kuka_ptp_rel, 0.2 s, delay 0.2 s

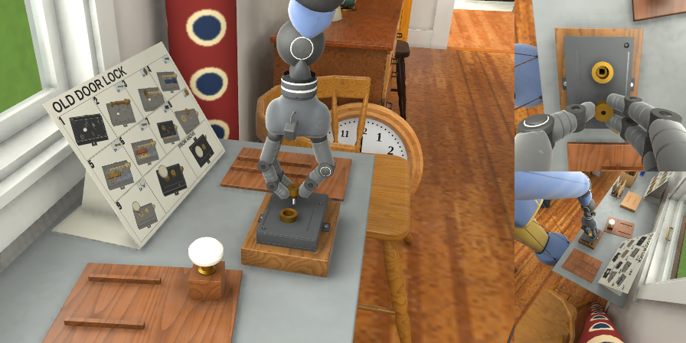R joints 126 27 -131 120 -56 17 -164, 656 -127 99, 0 0 -100, 94 -33 0, 13, tips 0 -17 176, 15 18 177, -15 18 178. Torso joints 580. Base. Camera 760 706 580, -4 -88 -47, -100 4 0

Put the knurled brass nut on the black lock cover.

PTP_REL {A1 -0.42, A2 -0.07, A3 -0.07, A4 -0.03, A5 0.12, A6 -0.40, A7 0.04}
GRIP(0.2)
